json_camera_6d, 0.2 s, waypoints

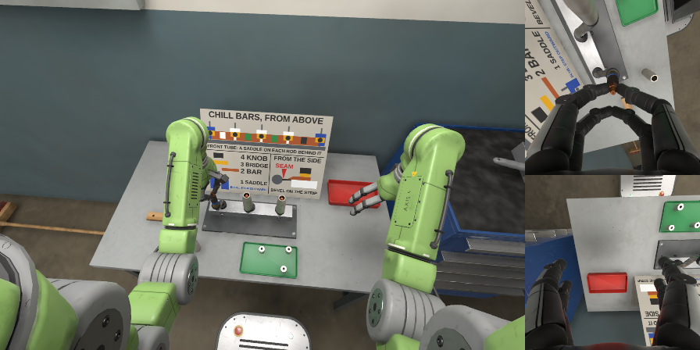R 326 92 668, 0 57 82, -100 -7 5, 126, tips 18 -74 147, 18 74 147, -18 74 147, -18 -74 147. L -175 53 767, -1 57 82, -46 73 -51, 7, tips 18 12 145, 18 -11 144, -18 -5 141, -18 5 141. Base. Head 5 55. Camera 1642, 0 -57 -82
{"right": {"position": [0.326, 0.092, 0.668], "rotation": [-0.087, 0.816, -0.571, -0.996, -0.071, 0.051], "gripper": 0.126, "thumb": [0.018, -0.074, 0.147], "index": [0.018, 0.074, 0.147], "middle": [-0.018, 0.074, 0.147], "ring": [-0.018, -0.074, 0.147]}, "left": {"position": [-0.175, 0.053, 0.767], "rotation": [0.889, 0.380, -0.255, -0.457, 0.727, -0.511], "gripper": 0.007, "thumb": [0.018, 0.012, 0.145], "index": [0.018, -0.011, 0.144], "middle": [-0.018, -0.005, 0.141], "ring": [-0.018, 0.005, 0.141]}, "base": [0.000, 0.000, 0.000], "head": [0.087, 0.960]}

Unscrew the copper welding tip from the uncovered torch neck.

{"right": {"position": [0.326, 0.092, 0.668], "rotation": [-0.087, 0.817, -0.571, -0.996, -0.071, 0.051], "gripper": 0.126, "thumb": [0.018, -0.074, 0.147], "index": [0.018, 0.074, 0.147], "middle": [-0.018, 0.074, 0.147], "ring": [-0.018, -0.074, 0.147]}, "left": {"position": [-0.175, 0.053, 0.766], "rotation": [0.890, 0.378, -0.256, -0.457, 0.728, -0.512], "gripper": 0.000, "thumb": [0.018, 0.007, 0.143], "index": [0.018, -0.004, 0.142], "middle": [-0.018, 0.002, 0.139], "ring": [-0.018, -0.002, 0.139]}, "base": [0.000, 0.000, 0.000], "head": [0.089, 0.960]}
